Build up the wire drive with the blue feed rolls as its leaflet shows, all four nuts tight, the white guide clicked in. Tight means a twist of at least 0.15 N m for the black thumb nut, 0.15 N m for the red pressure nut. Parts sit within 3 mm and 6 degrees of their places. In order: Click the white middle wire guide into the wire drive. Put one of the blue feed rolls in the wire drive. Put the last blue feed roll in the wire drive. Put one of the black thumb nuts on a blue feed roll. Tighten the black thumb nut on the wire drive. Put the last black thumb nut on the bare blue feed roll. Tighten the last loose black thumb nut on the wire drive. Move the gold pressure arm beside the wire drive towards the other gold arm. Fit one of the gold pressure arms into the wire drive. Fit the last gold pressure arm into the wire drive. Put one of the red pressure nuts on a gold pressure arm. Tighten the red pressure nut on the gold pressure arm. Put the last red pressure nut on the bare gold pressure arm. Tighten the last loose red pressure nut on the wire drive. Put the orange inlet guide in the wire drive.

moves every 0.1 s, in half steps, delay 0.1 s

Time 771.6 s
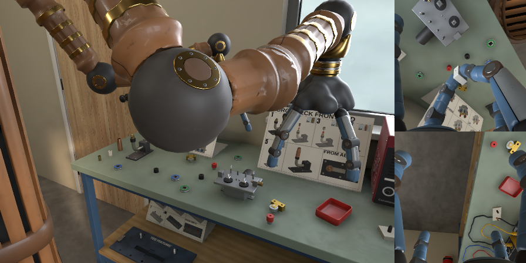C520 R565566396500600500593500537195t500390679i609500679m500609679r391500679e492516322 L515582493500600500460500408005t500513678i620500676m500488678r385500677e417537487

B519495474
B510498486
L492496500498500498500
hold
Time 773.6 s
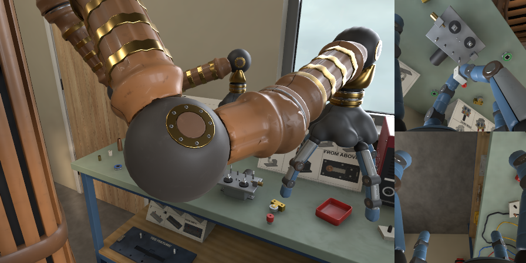C520 R571580383500600500596500527195t500390679i609500679m500609679r391500679e492529318 L532595484500600500451500413005t500513678i620500676m500488678r385500677e430549488

R496540499e504540503 L496540499e506538499
R498538502e504540503 L498538502e506536501
R498536502e506538501 L498536502e506536501
R496536501e504538501 L496538501e506538499
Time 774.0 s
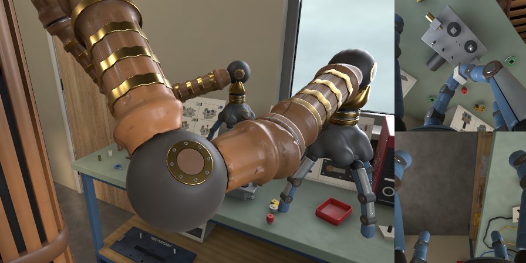C520 R571589383500600500596500527195t500390679i609500679m500609679r391500679e491538318 L532604484500600500451500413005t500513678i620500676m500488678r385500677e430558488

R496538499e504540501 L496538499e504538499
R496532499e506538501 L496532499e506536499
R498520500e508532500 L498520502e508530502
R498506502
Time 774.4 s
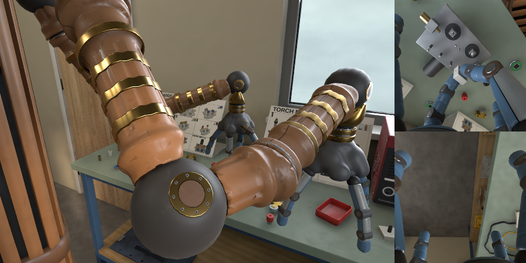C520 R571598383500600500596500527195t500390679i609500679m500609679r391500679e492547317 L532613484500600500451500413005t500513678i620500676m500488678r385500677e430567488

hold
L496498499
hold
hold
